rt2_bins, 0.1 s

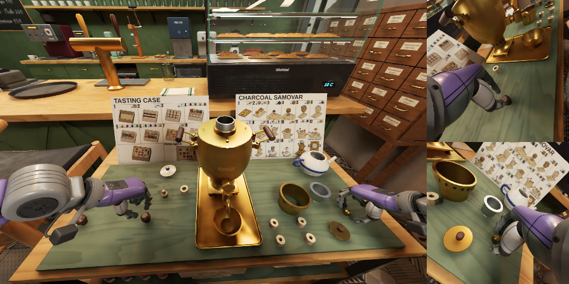R 360 -472 32, -1 0 -100, 100 4 -1, 32, tips 15 23 124, 24 70 125, 6 70 125, -10 40 66. L 431 166 75, 0 0 -100, -64 77 0, 8, tips 15 -31 124, 16 -63 126, 7 -44 74, -10 -41 66. Base. Head -8 37. Camera 196 -12 479, 79 -11 -60, -14 -99 0

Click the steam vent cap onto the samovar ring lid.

0 128 128 128 128 128 128 169 128 128 128 128 128 128 128 128 128 128 128 128 128 128 128 128 128 128 235 128 128 128 128 128 128 128 128 128 128 128 128 128 128 128 128 128
